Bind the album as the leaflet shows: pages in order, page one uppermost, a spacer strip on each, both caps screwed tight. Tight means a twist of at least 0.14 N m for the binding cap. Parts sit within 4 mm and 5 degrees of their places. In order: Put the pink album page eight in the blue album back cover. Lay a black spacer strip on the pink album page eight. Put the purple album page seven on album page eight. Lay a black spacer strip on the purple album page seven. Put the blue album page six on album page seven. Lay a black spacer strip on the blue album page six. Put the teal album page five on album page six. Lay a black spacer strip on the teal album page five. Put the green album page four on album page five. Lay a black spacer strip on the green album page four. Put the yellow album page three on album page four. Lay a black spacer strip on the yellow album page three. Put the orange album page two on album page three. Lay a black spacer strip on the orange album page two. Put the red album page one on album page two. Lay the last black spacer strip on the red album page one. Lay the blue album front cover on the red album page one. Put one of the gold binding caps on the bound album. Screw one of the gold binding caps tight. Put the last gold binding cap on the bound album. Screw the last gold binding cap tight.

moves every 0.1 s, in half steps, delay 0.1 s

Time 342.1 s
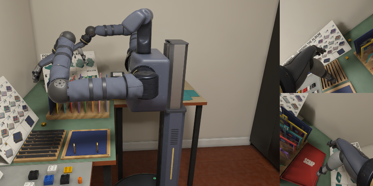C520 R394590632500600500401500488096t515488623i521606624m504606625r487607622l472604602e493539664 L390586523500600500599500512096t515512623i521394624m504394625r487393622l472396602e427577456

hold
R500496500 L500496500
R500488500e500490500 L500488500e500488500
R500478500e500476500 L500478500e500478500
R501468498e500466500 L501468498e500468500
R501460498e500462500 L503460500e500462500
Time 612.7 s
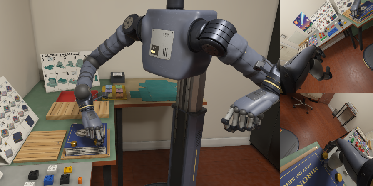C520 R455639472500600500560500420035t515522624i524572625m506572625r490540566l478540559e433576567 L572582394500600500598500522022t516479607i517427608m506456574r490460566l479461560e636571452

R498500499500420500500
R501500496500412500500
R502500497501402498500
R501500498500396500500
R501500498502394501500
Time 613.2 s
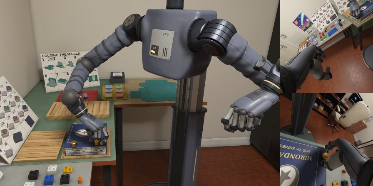C520 R455640472500600499599500488035t515522624i524572625m506572625r490540566l479539560e428575548 L571582394500600500598500522022t516479607i517427608m506456574r490460566l479461560e636571452

R500500500502392501500e495478399
R498500499502400501500
R498500499502438501500
R500500500502478501500
hold
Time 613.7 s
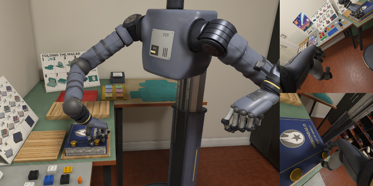C520 R455639472501600500573500568035t515522624i524572625m506572625r490540566l479539560e428571526 L572582393500600500598500522022t516479607i517427608m506456574r490460566l479461560e636571452

hold
R500500500500504500500t500503500i500497500m500496500
R501500498500506500500t500511500i500489500m500489500
R500500500500506500500t501505500i500498500m500498500r500500499l500500499
R500500500500508500500t500501500i500499500m500498500r499500500l500500499
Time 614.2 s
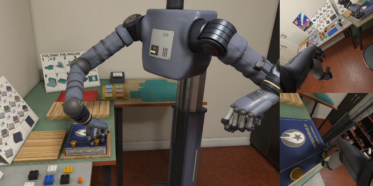C520 R455639472501600500574500567028t515525624i524568625m506568625r490540566l479539560e428571526 L571582394500600500598500521022t516479607i517427608m506456574r490460566l479461560e636571452

R499500502500510500500t501500500i500499500m500499500
R499500502499516502500t501509498i499493499m500493498r500500499l500500499
R500500500499540502500t501516496i499490498m500491497r501500497l501500497
R500500500500568500500t500499500i499500500m500499500r501500500l500500501
R499498502500590500500t500506498i499498499m500497499r500501500l500500501
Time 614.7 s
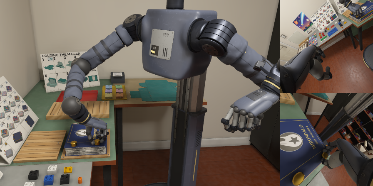C520 R455640472500600500585500553019t515530624i524563625m506564625r490540565l479539558e428572530 L571582394500600500598500522022t516479607i517427608m506456574r490460566l479461560e636571452

R499500502498604499500t501514496i499494498m499493497r500501498l500501499e498506593
R499500502498606499500t502519494i499491497m499491496r500500497
R499498502500602500500i499492498r500500497l501501497
R500498503499592502500i499491498m500491497r500500497l501501498
R502498501497582500500l501501498
